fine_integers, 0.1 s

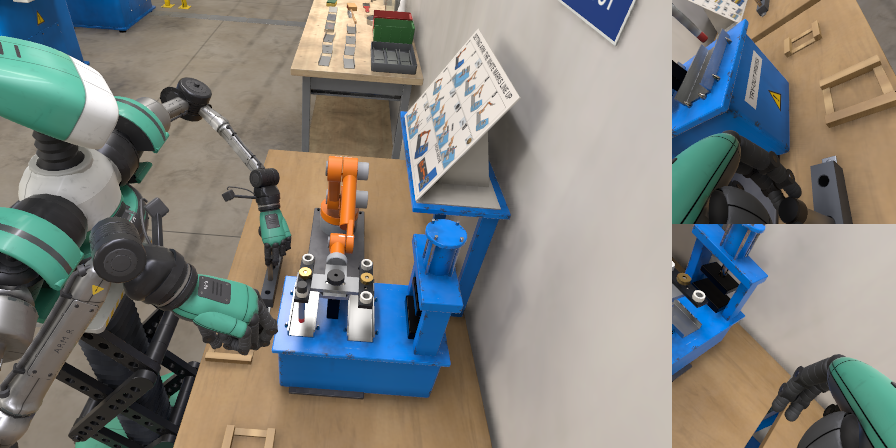R 399 -304 474, 1 0 -100, 98 20 1, 37, tips 15 21 124, 24 73 125, 7 73 126, -10 40 66, -21 39 60. L 346 209 123, 0 1 -100, -38 93 1, 17, tips 15 -29 125, 24 -61 126, 6 -59 126, -10 -40 66, -21 -39 60. Base. Camera 529 -671 1005, -1 77 -64, 100 6 6
39928,-30446,47357,19815,24291,76,3713,1497,2072,12417,2389,7273,12511,657,7299,12553,-1015,3996,6617,-2146,3859,5982,34637,20949,12255,6016,-30822,-133,1662,1476,-2859,12504,2441,-6098,12633,648,-5944,12612,-971,-4005,6611,-2100,-3933,5969,0,0,0

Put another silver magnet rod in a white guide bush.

39940,-30461,47348,19817,24291,74,3710,1496,2004,12418,2391,7306,12513,657,7373,12549,-1022,4002,6590,-2103,3909,5945,34563,21004,12672,6019,-30820,-136,0,1626,-4593,11950,2237,-5340,12283,597,-5567,12253,-971,-4005,6361,-2100,-3933,5769,-2,-6,0
